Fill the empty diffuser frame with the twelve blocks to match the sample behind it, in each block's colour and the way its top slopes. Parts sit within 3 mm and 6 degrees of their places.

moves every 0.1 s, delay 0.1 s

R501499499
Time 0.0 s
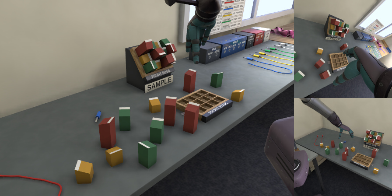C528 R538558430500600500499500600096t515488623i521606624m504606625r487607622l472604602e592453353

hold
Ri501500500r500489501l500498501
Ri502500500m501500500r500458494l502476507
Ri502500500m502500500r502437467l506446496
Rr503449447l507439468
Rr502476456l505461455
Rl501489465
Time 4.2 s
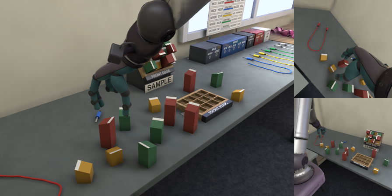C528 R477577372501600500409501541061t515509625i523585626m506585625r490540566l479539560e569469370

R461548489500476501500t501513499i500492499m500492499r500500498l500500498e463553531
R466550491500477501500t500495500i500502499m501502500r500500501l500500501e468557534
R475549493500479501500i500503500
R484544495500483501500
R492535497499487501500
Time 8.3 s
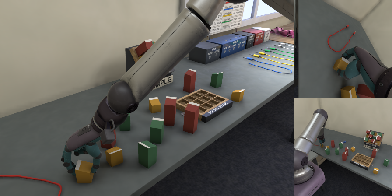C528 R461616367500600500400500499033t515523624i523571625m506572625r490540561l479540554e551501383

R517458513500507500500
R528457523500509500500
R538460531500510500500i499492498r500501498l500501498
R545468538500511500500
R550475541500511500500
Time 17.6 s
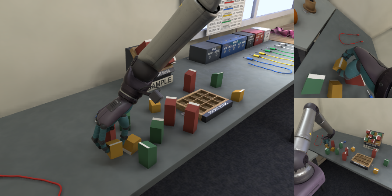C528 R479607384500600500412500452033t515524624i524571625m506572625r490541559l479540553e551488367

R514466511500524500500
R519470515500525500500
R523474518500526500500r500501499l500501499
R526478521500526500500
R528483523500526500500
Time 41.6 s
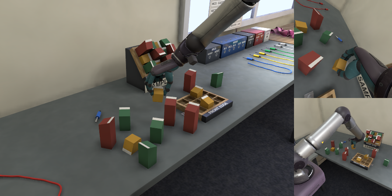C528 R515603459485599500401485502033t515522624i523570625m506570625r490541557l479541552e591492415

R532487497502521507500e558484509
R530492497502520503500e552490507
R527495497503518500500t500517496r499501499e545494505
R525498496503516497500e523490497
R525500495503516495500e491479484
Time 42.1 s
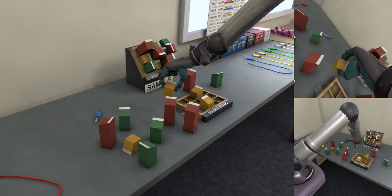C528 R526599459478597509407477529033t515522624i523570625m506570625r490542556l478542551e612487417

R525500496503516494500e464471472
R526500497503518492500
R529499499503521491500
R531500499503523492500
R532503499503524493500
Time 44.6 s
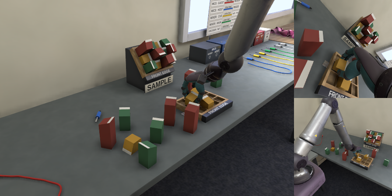C528 R546611457500598519433486573033t515522624i523570625m506570625r490543556l478542551e576482398

R504502499489499505500
R503503503483500502500
R501504506483500499500
R501504506
R501504504495500498500
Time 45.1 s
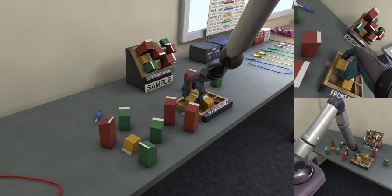C528 R547612458497600502433496574033t514522624i523570625m506570625r490543556l478542551e592482408

R501505502
R501505501
R501504501
hold
hold
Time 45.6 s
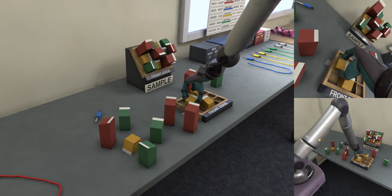C528 R547614458499600500433499574033t515522624i523570625m506570625r490543556l478542551e592484409

hold
Rt502513498i500493499m500493498
R500500499t501505499i500497499m500497499
Rt500499500i500501500m500501500
R500498499t500497500i499503500m500503500
R501489499t500496500i500505500m500505500
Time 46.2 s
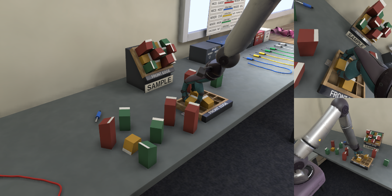C528 R547614458499600500433499574037t515520624i523571625m506572626r490543556l478542551e592484409

R501478499t500488500i500513500m500513500r500500503l500499503
R498465495500499500500t500491500i500511500m500511500r500499504
R493456489i500507500r500496505l501497504
R486455475500498499500r500498505l501499504
R479459463500498499500r500500504l501499504
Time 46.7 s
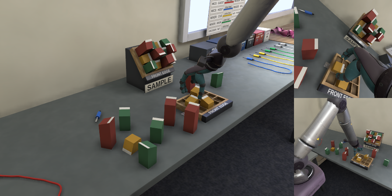C528 R545601455499600500432499573058t515510624i523583625m506584626r490540562l479539556e596474403

R473470451500498499500r500501503
R469481446500498499500r500500502l500500502
R468491443r500500502
R467496443500498500500l500500501
R467499442500498500500r500500501
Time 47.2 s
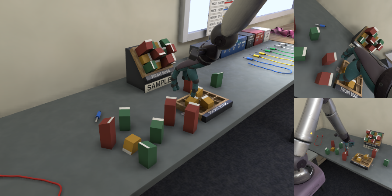C528 R532593434500600500430500572059t515510624i523583625m506584626r490541566l478539559e583465382

R467501443500498500500
R466502442500498500500
R466502442500498500500
R467502441500498500500
R468501441500498500500
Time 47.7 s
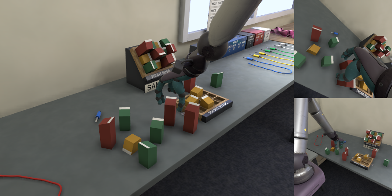C528 R518594410500600500428500570059t515510624i523583625m506584626r490541566l478539559e569466360

R468501441500497500500
R468501443
R472504449500498500500
R476507458
R484511471500499500500
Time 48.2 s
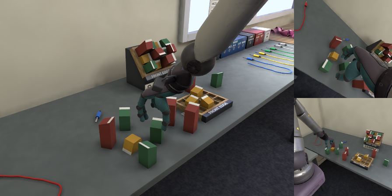C528 R505596387500600500426500567059t515510624i523583625m506584626r490541566l478539559e562470337

R490513483
R497512492
R499508497
hold
R501501499
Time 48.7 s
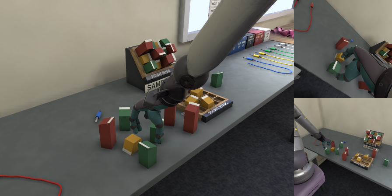C528 R502600383500600500426500567059t515510624i523583625m506584626r490541566l478539559e559474333

hold
hold
hold
R502508500
R502516500
R502524500500501500500
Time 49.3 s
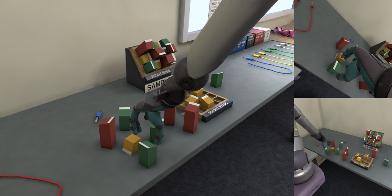C528 R503602383500600500426500567059t515510624i523583625m506584626r490541566l478539559e558476333

R502526500
R502522500
R502515500
hold
hold
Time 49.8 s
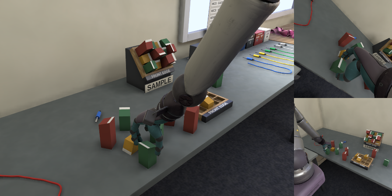C528 R503611383500600500426500568059t515510624i523583625m506584626r490541566l478539559e552482334

R501500500
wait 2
Rt500513500i500488500m500488500
hold
Rt500512500i500488500m500487500
Rt500501500i500499500m500498500
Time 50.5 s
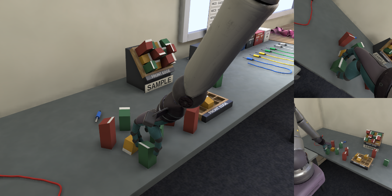C528 R503611383500600500426500568038t515520624i523573626m506573626r490541566l478539559e552482334

Rt501506499i500497499m500497499r500500499l500500499
Rt501513497i500494498m500495497r500500497l501500497
Rt501516496i499492498m500493497
Rt501514497r500500497
R502494500t501515497i499491499m499491498r500500497l501501497
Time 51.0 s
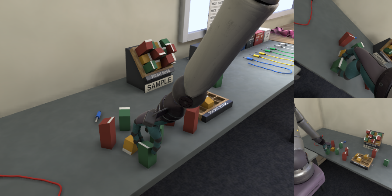C528 R503611383500600500426500568033t515523624i523571625m507571625r490541563l479539557e552482334

R502483501
R504470506r500500497
R508459514500501500500m500493498r500501497l500500498
R515455526
R521455538500502500500t501516496r500501497l500500498
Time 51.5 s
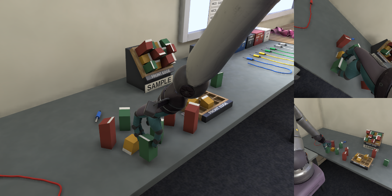C528 R504601385500600500427500568033t515522624i523570626m506570625r490541559l479540553e559473336

R527460549
R530467556500502500500
R532474560r500501499l500501499
R534480561
R534483562500501500500
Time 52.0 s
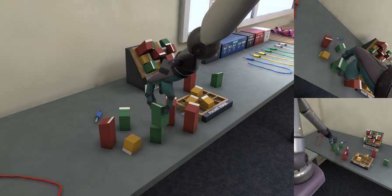C528 R515587406500600500428500570033t515522624i523570626m506570625r490542557l479541551e573462356

R534483563501502501500
R533483563502502501500
R533484563504502500500
R533484563506502500500
R534485562508502500500
